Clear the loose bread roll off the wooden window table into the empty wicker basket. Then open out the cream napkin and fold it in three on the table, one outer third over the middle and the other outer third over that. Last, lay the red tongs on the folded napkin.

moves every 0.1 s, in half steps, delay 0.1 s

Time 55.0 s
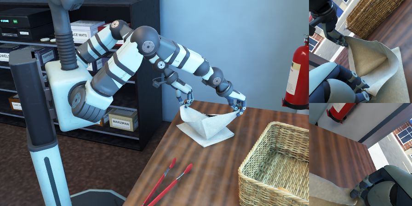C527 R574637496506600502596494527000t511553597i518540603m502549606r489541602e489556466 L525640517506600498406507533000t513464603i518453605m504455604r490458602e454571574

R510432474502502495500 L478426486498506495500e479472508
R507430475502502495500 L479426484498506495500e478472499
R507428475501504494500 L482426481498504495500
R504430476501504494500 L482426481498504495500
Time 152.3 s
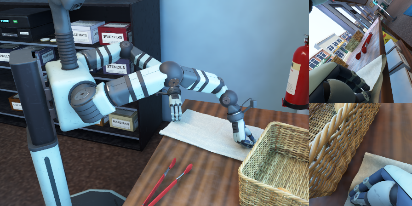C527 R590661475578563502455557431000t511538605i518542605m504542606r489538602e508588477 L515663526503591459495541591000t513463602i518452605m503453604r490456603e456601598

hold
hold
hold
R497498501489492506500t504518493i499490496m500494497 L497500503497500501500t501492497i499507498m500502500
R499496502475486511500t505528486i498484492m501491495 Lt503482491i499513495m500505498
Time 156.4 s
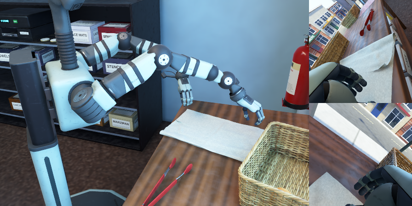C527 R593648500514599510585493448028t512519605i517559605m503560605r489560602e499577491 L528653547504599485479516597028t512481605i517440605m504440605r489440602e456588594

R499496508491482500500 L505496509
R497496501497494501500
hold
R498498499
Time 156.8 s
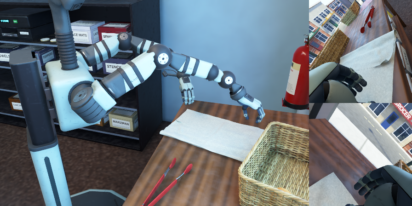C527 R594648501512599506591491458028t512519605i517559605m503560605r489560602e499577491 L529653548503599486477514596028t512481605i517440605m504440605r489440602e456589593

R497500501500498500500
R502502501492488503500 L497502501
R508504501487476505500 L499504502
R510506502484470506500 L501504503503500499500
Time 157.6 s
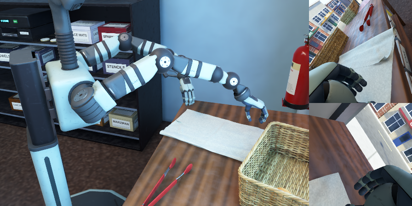C527 R597650501508599491599491488028t512519605i517559605m503560605r489560602e501582491 L530655549503599487477513597028t512481605i517440605m504440605r489440602e457590592

R508506501482468501500 L500504504502500501500
R508504501483470499500 L501504503
R506504501481470498500 L499504502
R505506502482470496500 L498504504
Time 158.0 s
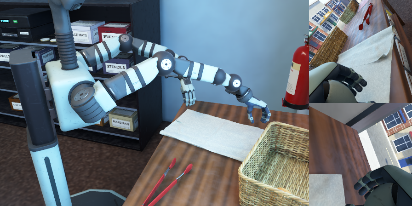C527 R600652501511597480599492513028t512519605i517559605m503560605r489560602e502584491 L531656550503599488477512597028t512481605i517440605m504440605r489440602e458591591

R505506502482468496500 L500504504502500501500
R506506501483470494500 L501504503
R507506499484470493500 L501504503
R506508501484470493500 L501506503501500498500
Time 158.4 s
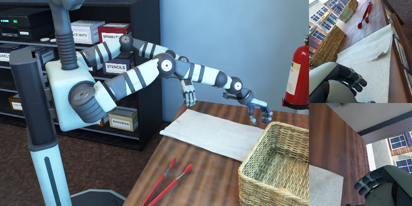C527 R602653501520593471593491536028t512519605i517559605m503560605r489560602e503586491 L532657550502599489477511597028t512481605i517440605m504440605r489440602e458592591

R508510501482470492500 L501506503503500499500
R510516502483472490500 L501508503
R514522502483474488500 L501512503502498501500
R516530503483474488500 L502516505
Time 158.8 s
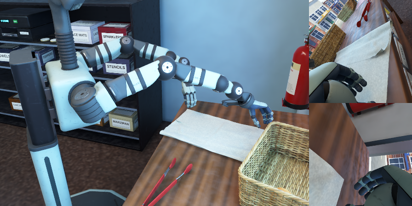C527 R605656501534587465582491557028t512519605i517559605m503560605r489560602e504590491 L533659551502599490477510597028t512481605i517440605m504440605r489440602e459593589

R517532501485478489500 L502516505502498501500
R509520500493486492500 L499510502
hold
hold
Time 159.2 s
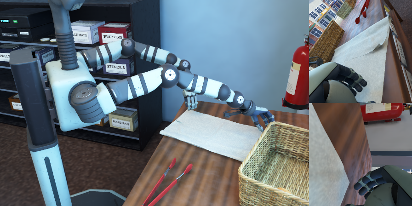C527 R609662502544582463572491568028t512519605i517559605m503560605r489560602e506595491 L534662552502600491476509597028t512481605i517440605m504440605r489440602e460595589

hold
hold
R497500501
R497504501497500501500 L499504497503500499500
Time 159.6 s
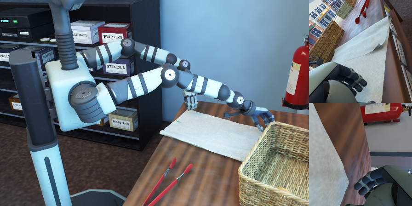C527 R609662502544582464572491568028t512519605i517559605m503560605r489560602e506596491 L534662552502600491476509597028t512481605i517440605m504440605r489440602e460595589

R498508505495496502500 L502510490
R498512505492494503500 L503512488504500500500
R497512503 L502512495
R497512501497498501500 L499512497
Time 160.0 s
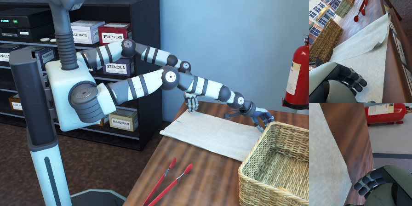C527 R609664502544581461571495571028t512519605i517559605m503560605r489560602e506599491 L535664550502600494476506597028t512481605i517440605m504440605r489440602e461596586

R497508501 L497512501
R496508500 L497508501
L496504500
hold
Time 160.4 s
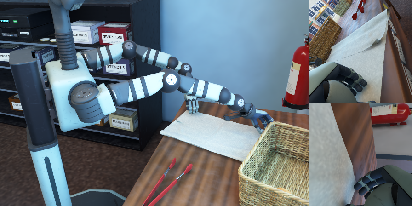C527 R609666503544581461570496571028t512519605i517559605m503560605r489560602e507600490 L535666550502600494476506597028t513481604i517440605m504440605r489440602e462597586

hold
R494502499t500501500i501499500m500499500r500499500 L498504499t500499500i500502500m500502500r500502500
Rt500503500m500498500 L497504497t501495499i500503499r500505500
R493502497t500504500m500499500r500496500 L497504497t501487498i500507499m500504499r500506500
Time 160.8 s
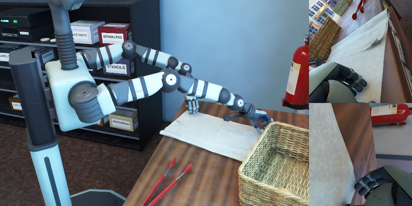C527 R609666503544581461570495571027t512519605i517560605m503559605r489559602e507600490 L535666550502600494476506597027t513481604i517441605m504441605r489441602e462597586

R494502495t501509498i500495499m500498499r500494500 L498504495t502480495i500510498m500505498
R494502495t501516496i500490498m501496499 L498502495t502476491i500513496m500508497r500503500
R492502494t502517494i500488497m501495498 L496500494t501485494i500509497m500506498r500503500
R491500496t502520492i500486496m500493498r500498500 L498498495t500493498r500504500
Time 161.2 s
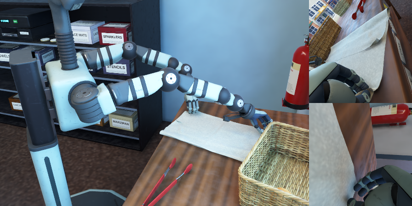C527 R608666502544581461570495571006t514535601i517552604m504555604r489554602e506599491 L535667549502600494476506597000t514461599i518450603m504449603r489447602e462598585

R491500496t501511496i500492498r500497500 L497498497t500495499i499506499
R493498497t500505499i500495499m500496500r500500501 L497498497m500502501r500503500
R494498495t500498502i500498500m500499501r500499500 L497498497m500503500r500503500
R494500495t499486505i500505502m500503502 L498498495i500508498m500503500r500503500
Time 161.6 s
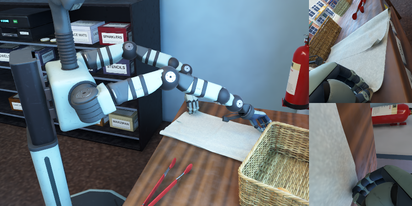C527 R607666501544581461570496571000t514541600i517549604m503549603r489552602e506598491 L535667548502600494476506597000t514461600i517450604m503450604r489451602e462598584

Lt500497499i500506498
R495500498i500502502m500501501 Lt500499500m500501500r500502500
L498500499t500501501i500504499
Rt500498501i501501501 Lt499504502i500502500m500500501
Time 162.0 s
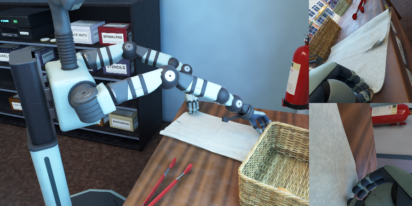C527 R607666501544581461570496571010t513529604i517551605m503552605r489551602e506597491 L535667547502600494476506597000t514462601i517451604m503451604r489453602e462598584

Lt500504502i500501500
Lt500504502r500501500
Ri501502501
Li500499501r500501500
Lt500503501r500501500
R496498500503504503500t500498500i500505500m500503500r500503500
R491488505510514511500i500506500 Lr500501500
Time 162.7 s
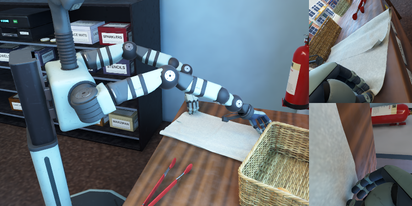C527 R607666501544581461570495571011t513527605i518550606m503551605r489551602e506597491 L535667547502600494476506597003t513467603i517451605m503451605r489455602e462598584

R491478509517520516500m500502500
R491474509520522518500t500497500i500503500m500503500r500503500
R492482507523522517500i500501500m500502500 Lt499503501
R495492506521522516500t500496500i500501500m500503500r500503500
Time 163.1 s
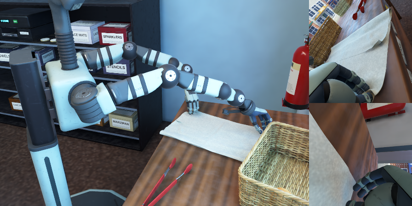C527 R605663502530589466579497561018t513525605i518556606m503554605r489555602e506595489 L536667547502600494476506597003t514467603i517451605m503451605r489456602e462598584

R496498505522522514500t500498500
R497498503522522514500t500497500i500502500m500503500r500503500
R498498504523522513500m500502500r500502500
R497500503524522511500t500496500i500503500m500503500r500503500
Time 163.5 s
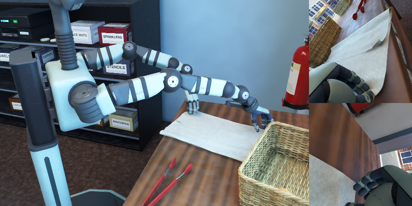C527 R605662504512597479590498544025t512521605i518558606m503558605r489559602e509600483 L536667547502600494476506597004t513467604i517451605m503451605r489456602e462598584

R495500502524522511500t500498500i500501500m500501500r500501500
R495500502522518510500t500497500i500503500m500503500r500503500
R497506503517514506500
R498512504508508501500
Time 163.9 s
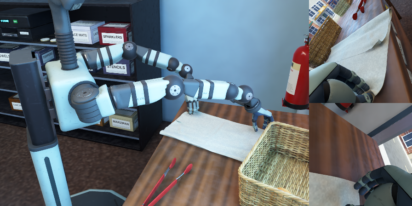C527 R605663505503600493595499531029t512518605i518560606m503560605r489561602e510603480 L536667547502600494476506597004t513467604i517451605m503451605r489456602e462598584

R499514502
R496514500
R494510499
hold
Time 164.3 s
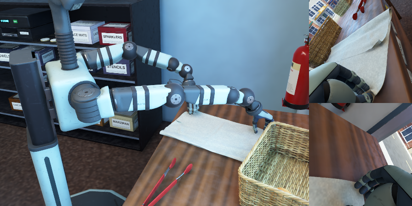C527 R606666505502600497596499528033t512517605i518562606m503562605r489562602e511611479 L536667547502600494476506597004t513467604i517451605m503451605r489456602e462598584

hold
hold
R494502499511500500500i499500499
R495502498520498500500t500501500i499498500m500498500r500498500
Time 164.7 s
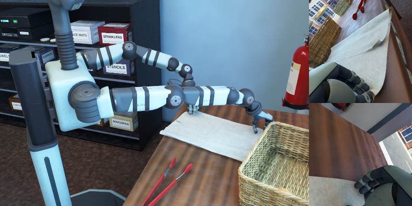C527 R606666505502600497596499528033t512517605i518562606m503562605r489562602e511611479 L535667547502600494476506597004t513467604i517451605m503451605r489456602e462598584

R493502497513498499500t501502500
R492502499504500500500t501506499i500498500m500499500r500497500
R491504500t501513497i500494498m500498499r500495500
Rt500502500i501497500m500497500r500497500
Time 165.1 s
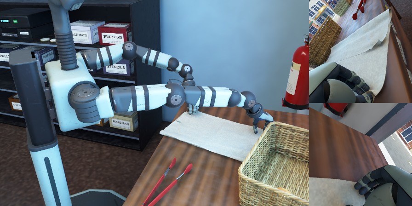C527 R606666505501600506596497528030t512518604i517560606m503561605r489560602e511608477 L535667547502600494476506597004t513468604i517451605m503451605r489456602e462598584

R491502500t500503500i500497500m500498500r500496500
Rt501511497i500493498m500496499r500496500
R491502500t502522492i499485496m500493498r500496500
R491500500t502522491i500486496m500492498r500497500
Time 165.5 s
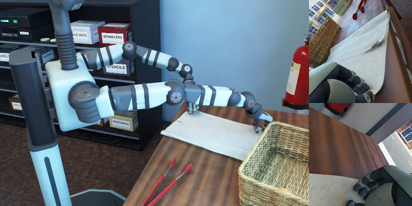C527 R605666505502600506596497528011t513530602i517552604m503556604r489554602e511606477 L536667547502600494476506597004t513467604i517451605m503451605r489456602e462598584

R491498500t502514494m500493499r500496500
R491498500t501507498i500493498r500496500
Rt501503500i499494498r500496500
R491498500t499486506i500504502m500503502r500501500
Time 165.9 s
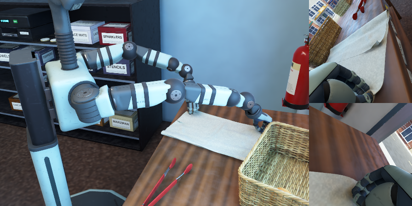C527 R604667505502600506596497528000t514542598i518547603m503549603r489550602e511604477 L536667547502600494476506597004t513467604i517451605m503451605r489456602e462598584

hold
Ri500505502
R494500499t500494502i500503501m500501501
R494502499t500494501i500501500
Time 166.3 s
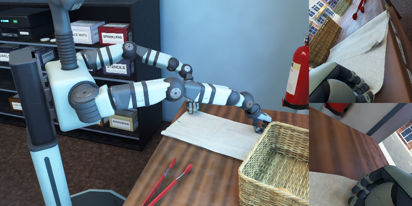C527 R604666505502600506596497528008t513531604i518552606m503551605r489551602e511602477 L536667547502600494476506597004t513467604i517451605m503451605r489456602e462598584

hold
Rt499494501i500499500
hold
Rt499493501i500501500m500501500r500502500
R493494501492494499500t500492501i500503500m500503500r500503500 Lt500497499i500503499m500502500
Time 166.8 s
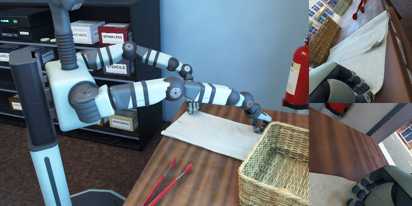C527 R604666505502600506596497528012t513528604i518551605m503552605r489552602e511602477 L536667547502600494476506597004t513467604i517451605m503451605r489456602e462598584

R491484505484488497500i500501500m500501500r500501500 L497500501t500493497i500505498m500503499
R494478508476484494500t500493501i500504500m500504500r500504500 Lt501491497i500506498m500503499
R495480506475482493500t500501500i500501500m500501500r500502500 L496496500r500501500
R498484505473480492500t500500499i500504500m500504500r500504500
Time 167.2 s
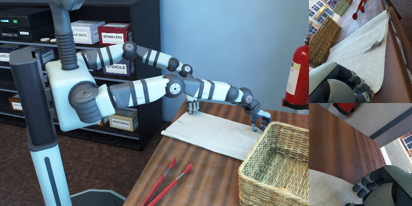C527 R604663505506599491592498539023t512520605i518555605m503555605r489556602e510600481 L536667547502600494476506597000t513465603i518453605m503453604r489456602e462598584

R500492504471480491500t500503499i500501500m500501500r500501500 L496498500
R500498504472478489500t500498500i500504500m500504500r500503500
R500500504473478488500t500499500i500501500m500501500r500501500 Lm500502499
R501498503474478486500t500496500i500504500m500504500r500504500
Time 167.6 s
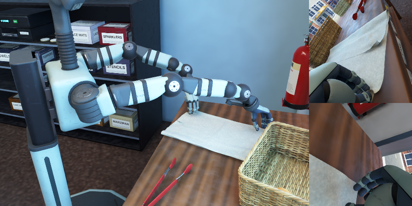C527 R605662506516595472584501553025t512521604i518558605m503558605r489558602e509601485 L536667547502600494476506597000t513465603i518453605m503453604r489457602e462598584

R501498503474478486500t500499500i500501500m500501500r500501500
R501498503474478484500t500497500i500503500m500503500r500503500 Lm500502500
R501500503474478484500t500494500i500506500m500506500r500506500
R499498502483486488500t500492500i500508500m500508500r500508500
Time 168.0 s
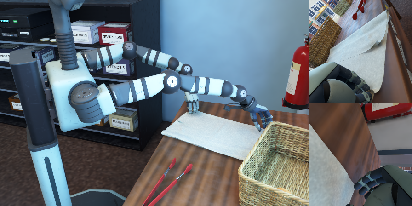C527 R607662506531586460576503565030t512518604i518561606m503561605r489561602e507601489 L535667547502600494476506597000t513465603i518453605m503454604r489457602e462598584

Li500505498r500501500
Lt500493497
R495496498500500500500
hold
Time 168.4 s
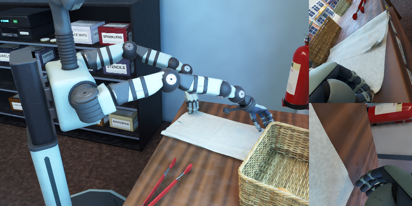C527 R608662506536583457573504568044t512511604i518568606m503568605r489568602e506600491 L535667547502600494476506597000t513465603i518453605m503454605r489458602e462598584

R496498500
R501502503501498498500
R510508502504496495500
R511510500504494495500
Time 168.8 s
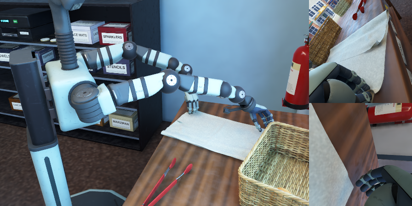C527 R609663506538583459572502569044t512511604i518568606m503568605r489568602e507602489 L535666547502600494476506597000t513465603i518453605m503454605r489458602e462598584

R506510501502496496500
R500508500502498496500
R496508500
R493504501
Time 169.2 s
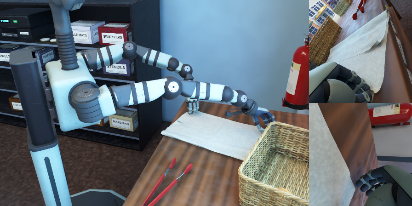C527 R611666506540583461570499571044t512511604i518568606m503568605r489568602e508606488 L535667547502600494476506597000t513465603i518453605m503454605r489458602e462598584

hold
R494500499 L497498501
hold
Rt500502500i500499500m500499500r500499500
Rt500503500r500498500
R493500497t501508500i500496500m500498500r500497500
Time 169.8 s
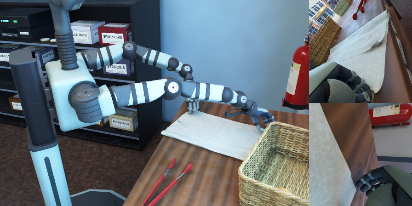C527 R611666506540583461570499571042t512512604i517567605m503567605r489567602e508607488 L535666547502600494476506597000t513465603i518453605m503454605r489458602e462598584

R491500496499500502500t501514498i500492499m500496499
R491500496t501520496i500487498m500494499r500496500
R491500496t501519495i500486498m500493499r500497500
R491498496497500501500t499493502i501502501m500501501r500499500
